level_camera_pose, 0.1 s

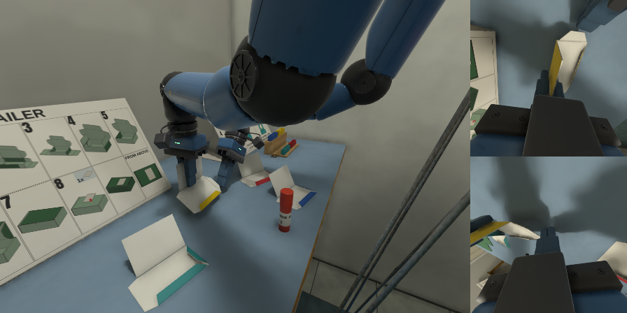R -43 290 556, -30 83 -47, 44 56 70, 0. L -123 249 492, 0 100 0, 90 0 -44, 4. Base. Camera 321, -1 35 94, 100 2 0
R489573389470583453544556570000 L469562373500600500590500456004 B500500500

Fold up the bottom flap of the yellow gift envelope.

R487575386472584453543554572005 L469566373500600500586500449000
